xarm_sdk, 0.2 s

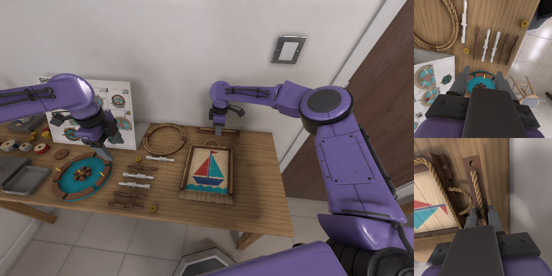R 621 -186 57, 0 0 -100, 94 -34 0, 25. L 504 213 183, 0 0 -100, -94 33 0, 59. Base. Camera 127 -17 594, 64 -15 -75, -22 -98 0
right.set_servo_cartesian([621.2, -185.7, 56.8, 180.0, -0.2, 70.0])
right.set_gripper_position(226)
left.set_servo_cartesian([503.8, 212.6, 182.7, 180.0, 0.0, -109.1])
left.set_gripper_position(533)
base.move(0.0, 0.0, 0.0)

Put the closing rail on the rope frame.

right.set_servo_cartesian([588.0, -170.0, 69.6, 180.2, -0.2, 70.0])
right.set_gripper_position(4)
left.set_servo_cartesian([503.6, 212.7, 182.9, 180.0, 0.1, -109.2])
base.move(0.2, 0.0, 0.0)
